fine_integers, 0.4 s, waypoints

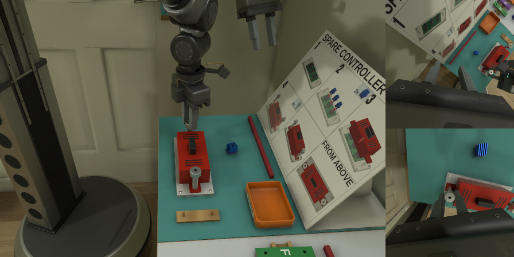R 477 -31 869, 0 0 -100, 74 -67 0, 23. L 621 154 1032, 33 -29 -90, -66 -76 1, 44. Base. Camera 683 -672 1354, -24 76 -60, 95 31 2
47711,-3060,86946,28676,12808,-12,2344,62078,15437,103248,27311,-10174,6233,4360,0,0,0

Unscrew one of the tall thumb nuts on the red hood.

47650,-3113,86908,20054,24158,9,0,62062,15418,103271,27313,-10178,6239,4360,-1,-1,-2
